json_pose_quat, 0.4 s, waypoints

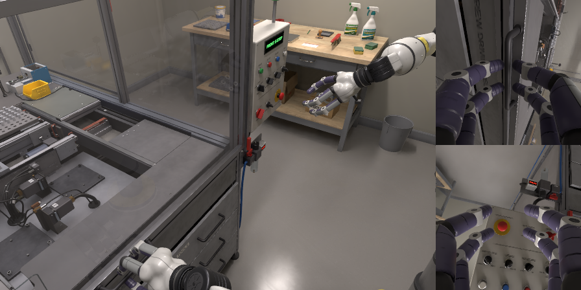R 675 -431 1039, 76 -8 -65, -7 98 -20, 68, tips 29 -47 234, 29 47 235, -29 47 234, -29 -47 235. L 933 628 898, 86 -9 -50, 50 -5 86, 16, tips 29 20 235, 29 -22 235, -29 -22 235, -29 22 235. Camera 419 1000 1774, 39 -71 -58, -88 -47 -2
{"right": {"position": [0.675, -0.431, 1.039], "rotation": [0.414, -0.073, 0.904, -0.076], "gripper": 0.068, "thumb": [0.029, -0.047, 0.234], "index": [0.029, 0.047, 0.235], "middle": [-0.029, 0.047, 0.234], "ring": [-0.029, -0.047, 0.235]}, "left": {"position": [0.933, 0.628, 0.898], "rotation": [0.372, 0.643, 0.582, 0.332], "gripper": 0.016, "thumb": [0.029, 0.020, 0.235], "index": [0.029, -0.022, 0.235], "middle": [-0.029, -0.022, 0.235], "ring": [-0.029, 0.022, 0.235]}}

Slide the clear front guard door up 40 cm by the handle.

{"right": {"position": [0.674, -0.431, 1.039], "rotation": [0.415, -0.072, 0.904, -0.076], "index": [0.029, 0.047, 0.234]}, "left": {"position": [0.935, 0.628, 0.897], "rotation": [0.371, 0.642, 0.582, 0.334], "gripper": 0.000, "thumb": [0.029, 0.009, 0.232], "index": [0.029, -0.008, 0.231], "middle": [-0.029, -0.008, 0.231], "ring": [-0.029, 0.008, 0.231]}}
